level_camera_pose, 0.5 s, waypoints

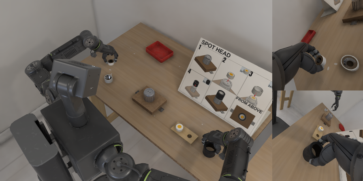R 268 1103 611, 0 100 0, -62 0 79, 48, tips 12 8 104, 19 70 105, 5 69 105, -8 36 47, -18 35 43. L -188 1084 1143, 0 100 0, -95 0 -31, 27, tips 12 -19 104, 20 -60 106, 5 -58 105, -9 -36 47, -18 -35 42. Base. Camera 1156, -3 76 65, 100 5 0
R567776403500600500438500579048t500500500i500500500m500500500r500500500l500500500 L453771536500600500405500469027t500500500i500500500m500500500r500500500l500500500 B500500500

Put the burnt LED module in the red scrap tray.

R567776403500600500438500578033t502523496i500490499m501489498r500499500 L497773556500600500425500434012t504475492i498515496m500510497
